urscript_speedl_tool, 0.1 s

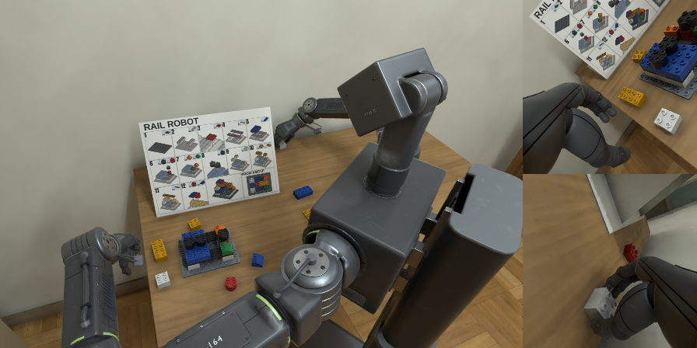R 117 772 1121, -19 93 32, -86 0 -51, 34, tips 13 16 104, 20 62 105, 5 63 105, -9 34 55, -18 33 50. L -284 676 459, 1 100 0, 6 0 -100, 41, tips 13 -13 104, 20 -66 105, 6 -67 106, -9 -34 55, -18 -32 50. Base. Camera 789, 3 64 76, 100 -4 0

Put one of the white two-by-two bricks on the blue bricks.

speedl(in_tool([0.000, 0.000, 0.000, 0.00, 0.00, 0.00]), a=5) # right
rq_move(170) # right
set_thumb([0.001, 0.018, 0.000]) # right
set_index([0.000, -0.017, 0.000]) # right
set_middle([0.000, -0.013, 0.000]) # right
set_ring([0.000, 0.000, 0.000]) # right
set_little([0.000, 0.000, 0.000]) # right
speedl(in_tool([0.000, 0.000, 0.000, 0.00, 0.00, 0.00]), a=5) # left
rq_move(126) # left
set_thumb([0.000, 0.000, 0.000]) # left
set_index([0.000, 0.000, 0.000]) # left
set_middle([0.000, 0.000, 0.000]) # left
set_ring([0.000, 0.000, 0.000]) # left
set_little([0.000, 0.000, 0.000]) # left
set_base([0.000, 0.000, 0.00])
